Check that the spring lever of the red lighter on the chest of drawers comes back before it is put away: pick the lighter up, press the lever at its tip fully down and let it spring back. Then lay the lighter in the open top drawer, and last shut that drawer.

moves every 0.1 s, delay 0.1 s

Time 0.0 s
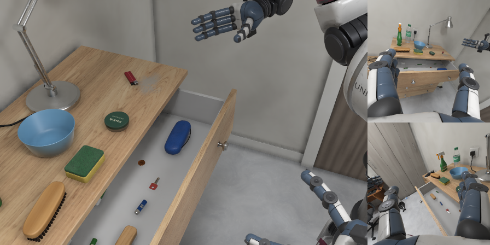C542 R522615465426509434437524574126t500425645i523574647m500574647r477574647e557536476 L540622336428507569566478572126t500576645i523426647m500426647r477426647e606550262

hold
Lt500492504i500504502m500504502r500504502
Lt500462511i500514506m500514506r500514506
Lt500429507i500537510m500537510r500537510
Lt500405489i500557507m500557507r500557507
Lt500415476i500545504m500545504r500545504
Li500526500m500526500r500526500
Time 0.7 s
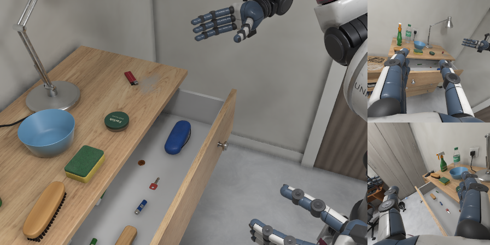C542 R522615465426509434437524574126t500425645i523574647m500574647r477574647e557536476 L540623336428507569566478572016t500503652i523469657m500469657r477469657e606550262

Lt500477487
Lt500490494i500508498m500517497r500508498
Lt500496497i500517488m500528488r500517488
Lt500508501i500509473m500526472r500509473
Lt500516501i500501459m500518456r500501459
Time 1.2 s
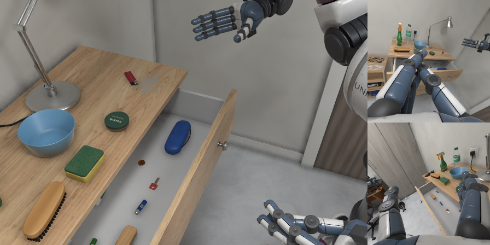C542 R522615465426509434437524574126t500425645i523574647m500574647r477574647e557536476 L540623336428507569566478572000t500482644i523497649m500473655r477497649e606550262

Li500489465m500516457r500489465
Lt500515504m500521464
Lt500504499m500504485
Lt500505499i500497498m500500496r500497498
Rt500501500i500499500m500499500r500499500
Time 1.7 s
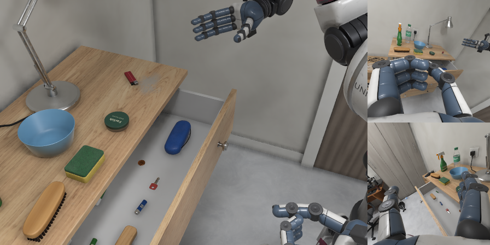C542 R522615465426509434437524574126t500425645i523574647m500574647r477574647e557536476 L540623336428507569566478572000t500495644i523490609m500490609r477490609e606550262

R495503504503497500500t500502501e492502496 L498501502501500499500
R486508510509493499500t500509504i500495502m500495502r500495502e479507490 L495502506503499497500
R479512515513490499500t500504500i500496500m500496500r500496500e475509488 L491504509504498494500
R477514516515489499500e480508491 L489504512506498492500
R478514517515489499500i500498499m500498499r500498499e485508494 L489505514507498491500
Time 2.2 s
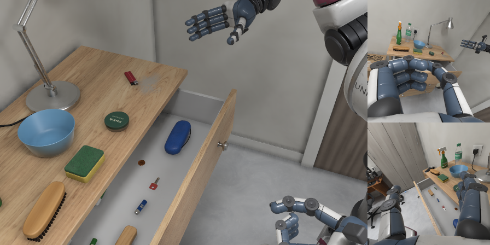C542 R516619469433519428429515569120t500431647i523569648m500569648r477569648e548539472 L537624338427508568564471572000t500499644i523489608m500489609r477489608e601551264

R478513517515489499500t500501498i500497499m500497499r500497499e486508495 L488505514507498491500
R478513517515489499500t500502499i500496499m500496499r500496499 L487506514507498491500
R477514516515489499500t500504500i500496500m500496500r500496500 L487505514507498492500
R477514516515489499500t500504500i500495500m500495500r500495500 L489504512506498492500
R478513516516489499500t500504500i500495500m500495500r500495500 L491504511505498493500
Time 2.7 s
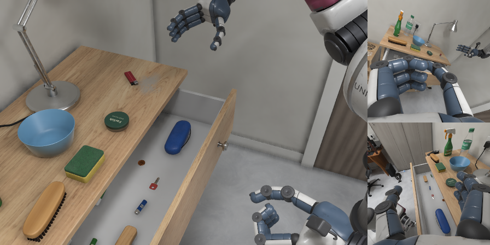C542 R505627478451541423416500554113t500433645i523564647m500564647r477564647e541544470 L531626346427511567555452569000t500499644i523489608m500489609r477489608e593554268

R478513516516489499500t500508500i500495500m500495500r500495500e483512493 L492503509504498494500
R477513516515489499500t500504500i500495500m500495500r500495500e482514493 L494503507503499496500
R477514516515489499500t500508499i500495500m500495500r500495500 L496502504502499497500
R477514516515490499500t500502499i500495500m500495500r500495500
R478513515516489499500t500508499i500495500m500495500r500495500 L500499500501500500500
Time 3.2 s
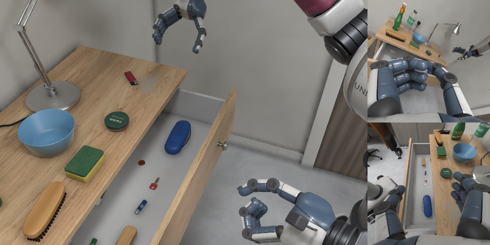C542 R493635487468562429406490533096t500442645i523556647m500556647r477556647e532551468 L527628350426514566549444567000t500499644i523489608m500489609r477489608e590554270

R477513515516489499500t500502500i500495500m500495500r500495500
R477514515515489499500t500508500i500495500m500495500r500495500
R477514516515489499500t500503500i500495500m500495500r500495500
R478514516515489499500t500508500i500495500m500495500r500495500e484521492
R478514515516489499500t500503500i500495500m500495500r500495500
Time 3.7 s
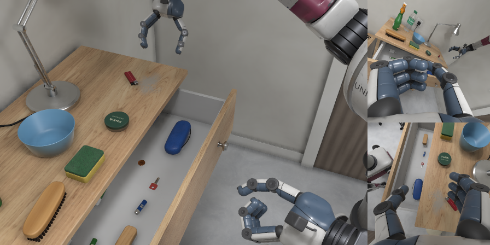C542 R482642496483581444401486509083t500448645i523549646m500549646r477549646e525561465 L528628350426513566549444566000t500499644i523489608m500489609r477489608e590555270

R477514514516489500500t500508500i500495500m500495500r500495500
R477514514515488500500t500503500i500495500m500495500r500495500
R478514515515488499500t500508500i500495500m500495500r500495500
R478514515515489499500t500503500i500495500m500495500r500495500
R477515515516489500500t500508500i500495500m500495500r500495500
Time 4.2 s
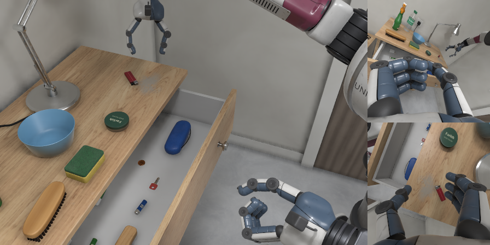C542 R470650504496594466402490484068t500455645i523541646m500541646r477541646e518573463 L528628350426513566549444566000t500499644i523489608m500489609r477489608e590555270

R478515515516489500500t500505500i500495500m500495500r500495500
R478514515515488499500t500505500i500495500m500495500r500495500
R478515515515488499500t500505500i500495500m500495500r500495500
R480519514514490500500t500505500i500495500m500495500r500495500
R484524511511492500500t500505500i500496500m500496500r500496500
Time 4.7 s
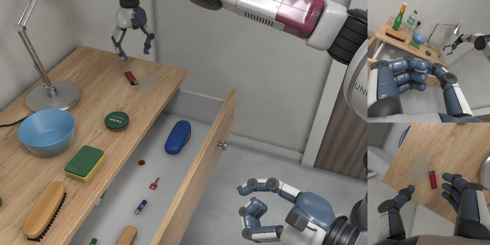C542 R459658513502600492407499462054t500462645i523534647m500534647r477534647e515587464 L528628350426513566549444566000t500499644i523489608m500489609r477489608e590555270

R490525507507495500500t500503500i500499500m500499500r500499500
R495522503t500509498i500496499m500496499r500496499
R498514501501499501500t500501500i500499500m500499500r500499500
R500506500t500506499i500497500m500497500r500497500
Rt500499501i500501501m500501501r500501501
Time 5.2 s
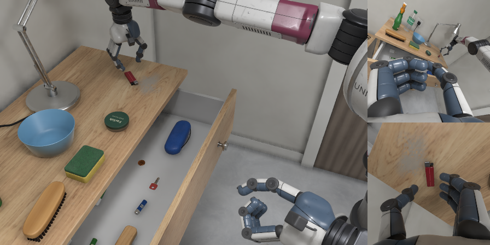C542 R455668516503600501410503456044t500469644i523530646m500530646r477530646e514595465 L527628350426513566549443566000t500499644i523489608m500489609r477489608e590555270

Ri500501500m500501500r500501500
hold
R499503500t500501500i500499500m500499500r500499500
R498512500t500505499i500497500m500497500r500497500
R498522500t500503500i500496500m500496500r500496500
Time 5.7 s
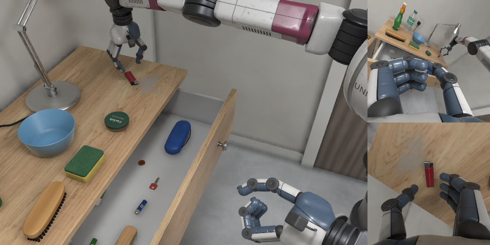C542 R455670515502600501410503456043t500469645i523530647m500530647r477530647e514596466 L528628349426513566549443566000t500499644i523489608m500489609r477489608e590555270

R498527501t500506499
R499526501t500512497i500494499m500494499r500494499
R500520500t500499500i500499500m500499500r500499500
R500513500
R500506500
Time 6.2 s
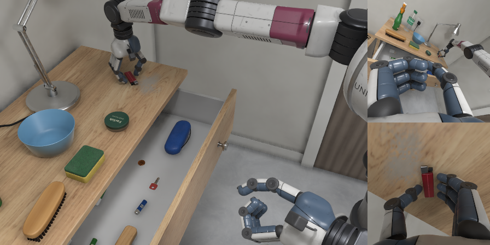C542 R454682515502600501410503456033t500474644i523525646m500525646r477525646e515605469 L528628350426513566549443566000t500499644i523489608m500489609r477489608e590555270

Rt500497501
Ri500502501m500502501r500502501
hold
Rt500501500i500501501m500501501r500501501
Rt500505500i500496500m500496500r500496500
hold
R500503501t500505500i500495500m500495500r500495500
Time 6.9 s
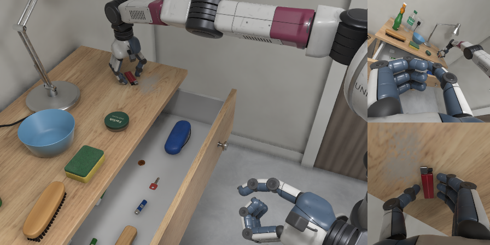C542 R454682515502600501410502456031t500474645i523524646m500524646r477523646e515605469 L528628349426513566549443566000t500499644i523489608m500489609r477489608e590555270

Rt500505500i500496500m500496500r500496500
Rt500505500i500496500m500496500r500496500
Rt500505500i500496500m500496500r500496500
Rt500505500i500496500m500496500r500496500
Rt500499500i500496500m500496500r500496500
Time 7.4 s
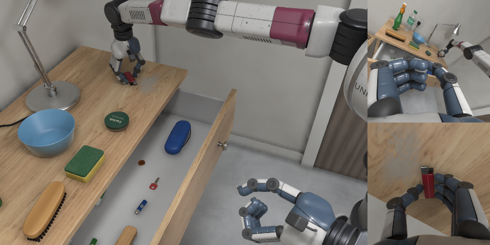C542 R454682515502600501410502456022t500480645i523519647m500519647r477519647e516606469 L528628349426513566549443566000t500499644i523489608m500489609r477489608e590555270

Rt500502499i500499500m500499500r500499500
Rt500513495i500495498m500495498r500495498
Rt500524489i500490496m500490496r500490496
Rt500529486i500486495m500486495r500486495
Ri500485495m500485495r500485495
R501500501t500526487
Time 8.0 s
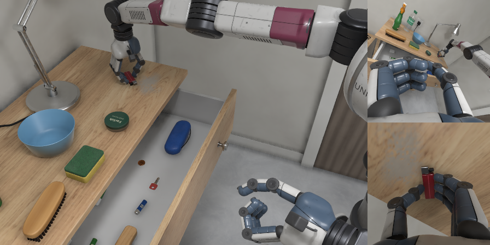C542 R454682515502600501410502456018t500483644i523518646m500519646r477519646e516606469 L528628349426513566549443566000t500499644i523489608m500489609r477489608e590555270

R501493501
R501484499
R502476495e493478484
R503475492
R503480491
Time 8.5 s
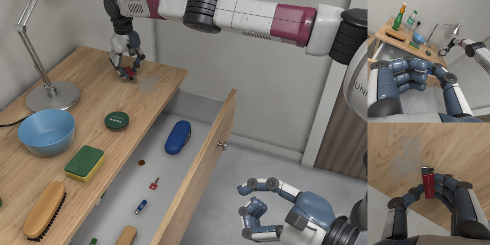C542 R455673514502600501410502456018t500483644i523518646m500518646r477519646e513598464 L528628349426513566549443566000t500499644i523489608m500489609r477489608e590555270

R502486493
R501493496
hold
hold
R501500498 L499501501500500499500
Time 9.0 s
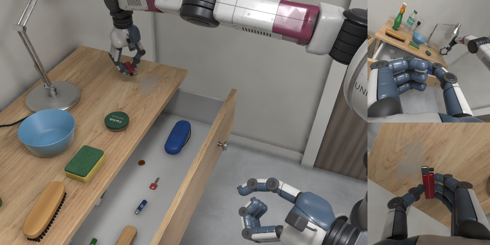C542 R455670512502600501410502456018t500483644i523518646m500518646r477519646e512593460 L528628350426513566549443566000t500499644i523489608m500489609r477489608e590555270

R506499484496502498500 L493503508503499495500
R511498469492504497500 L486506515507498491500
R514498458489505496500e497481476 L481508520510497487500
R516498453487506495500e498483475 L480509521511496486500
R517498452486506495500 L480509522512496485500
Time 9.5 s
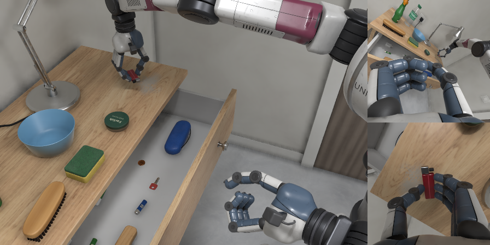C542 R461669496507599487407501462018t500483644i523518646m500518646r477519646e511585451 L520631357426518565535428560000t500499645i523489608m500489609r477489608e583558274

R517498452486506495500 L479509523512496485500
R518498451487506495500 L479509523511496485500e482510515
R517499451487506494500 L479509523511496485500e483510515
R517499451486506494500 L479508523511497486500e484512514
R517499451486507495500 L479509522512497486500
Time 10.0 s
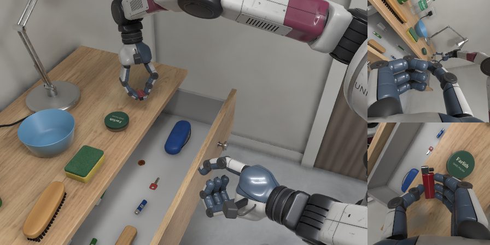C542 R470668470512592463404501472018t500483644i523518646m500518646r477519646e512576441 L509636370427524565510411544000t500499645i523489608m500489609r477489608e574565281

R517498451486507495500e503488486 L479509522512496485500
R518498451486506495500e503490486 L479509522511496485500
R518499452486506495500e503491488 L479509522511496485500
R517499452486506495500e504490490 L479509523511496485500
R517499451487506495500t500525488m500484494r500484494e504490491 L479509522511496486500
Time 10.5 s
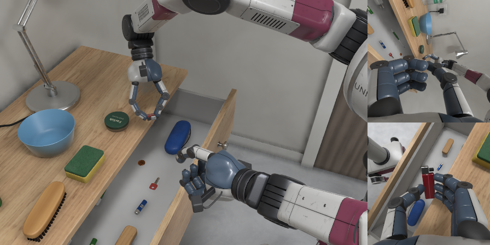C542 R479667444513579441401503483018t500483644i523518646m500518646r477519646e514570434 L498641382430530565482405524000t500499645i523489608m500489609r477489608e566574288

R517499451487506495500e504491492 L479509522511496486500
R517499453487506495500e503493493 L479509523512497485500
R516499455487506495500e502495494 L480511523511497486500
R514499461488505496500e501498496 L485517524508497489500
R511499469491504497500 L491522524506498493500
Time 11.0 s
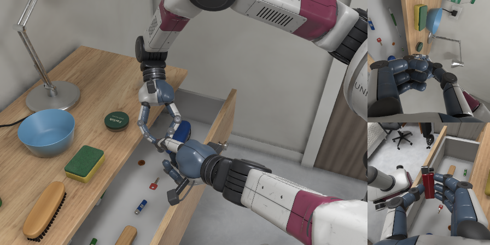C542 R487666419511563424401509492018t500483644i523518646m500518646r477518646e515566429 L488647394435534567457410504000t500499645i523489608m500489609r477489608e560585296

R507500482495502498500 L496522520503499497500
R502500493498501499500 L499517513
L500509507
hold
hold
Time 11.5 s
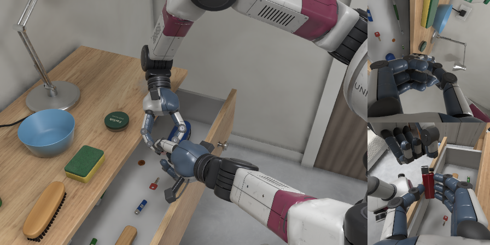C542 R489666414511560421401510494018t500483644i523518646m500518646r477518646e516566429 L487654401435534568455411502000t500499645i523489608m500489609r477489608e557593301

hold
hold
L500505503
L501510507
L501511508
L501509506
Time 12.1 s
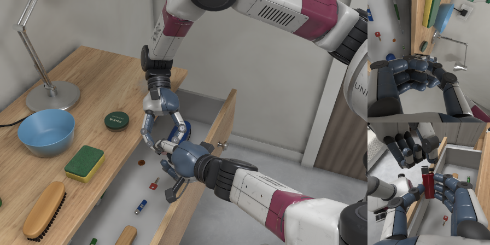C542 R489666414511560421401510494018t500483644i523518646m500518646r477518646e515566429 L487657403435534568455411502000t500499645i523489608m500489609r477489608e556595303

L501508506
L501508506
L502509506
Rt500524488i500484494 L502509506
R500498498 L502507505t500498500
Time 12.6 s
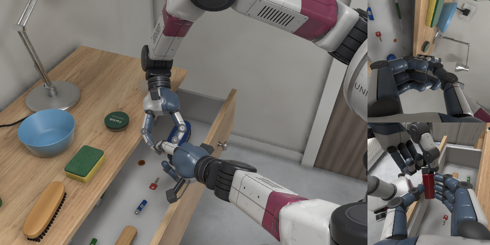C542 R489667415511560421401510495018t500483644i523519646m500518646r477518646e515566429 L487660405434534568455411501000t500502645i523489608m500489609r477489608e556599305

hold
L501504504
Lt500495499
hold
Lt500494499
L502505504
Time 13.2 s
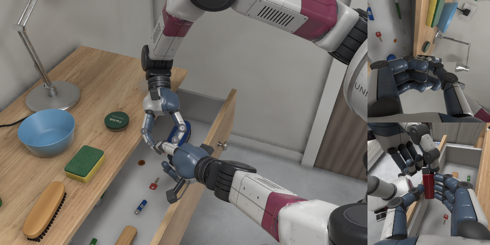C542 R489667415510560421401511495018t500483644i523519646m500518646r477518646e515566429 L487661405434533567456410501000t500502646i523489608m500489609r477489608e556599305

Lt500494498
Lt500493498
hold
Lt500493497
Lt500493497
L501503504
L501497499t500493497
L501489493e502485495
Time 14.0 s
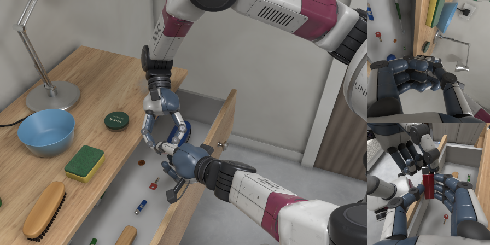C542 R489667415511560421401511495018t500483644i523519646m500518646r477518646e515566429 L487660405434534568455411501000t500500645i523489608m500489609r477489608e556598305

L501482486
R500499500 L503480480
R501502507505502500500 L512483472t500500499
R502503514511504499500 L521488464t500504501
R504504519515506499500e507492483 L527492459t500505502
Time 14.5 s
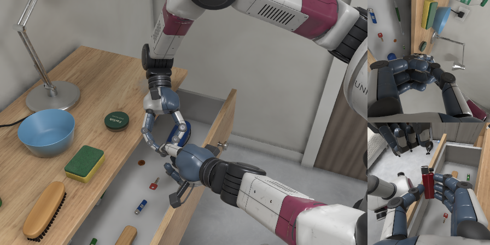C542 R489667418509565425401511498018t500482644i523518646m500518646r477518646e516564428 L492652393435534568455411502000t500496643i523489608m500489609r477489608e560589293

R504505522517506499500 L528494458
R503506523518507498500 L529495459e524491459
R503505523517507498500 L529493459
R504505523517506499500 L530494458
R504505523518506499500 L529494458
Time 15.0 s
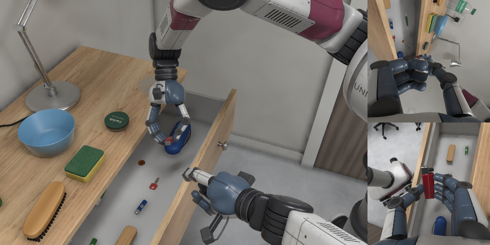C542 R491670430503585447402512513018t500482644i523518646m500518646r477518646e520561418 L507648370435534567455411502000t500500645i523489608m500489609r477489608e573585271

R503506522518506498500 L529495458
R503507522518507498500e505506473 L529495459e541499462
R503506523518507499500e504510472 L528495461
R504506523518507499500e504510474 L526495463
R503506522518506499500 L522496469
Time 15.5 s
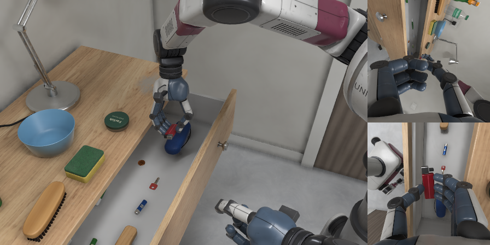C542 R493674443501597477405508529018t500482644i523518646m500518646r477518646e522564405 L522646349435534568455411501000t500500645i523489608m500489609r477489608e594585251

R503506521517506499500 L517497476
R502506517514505499500 L509499487
R501505514511504499500
R500502508506502499500
Rt500524489i500484493
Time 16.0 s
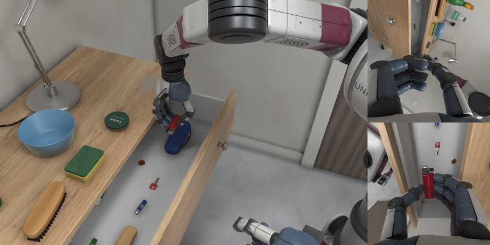C542 R494676452502600498407503538018t500482644i523518646m500518646r477518646e523569397 L526645343435534568455411502000t500500645i523489608m500489609r477489608e603586246

R501500500501500500500
hold
hold
R500512501 L500500500
R500524502e491516505
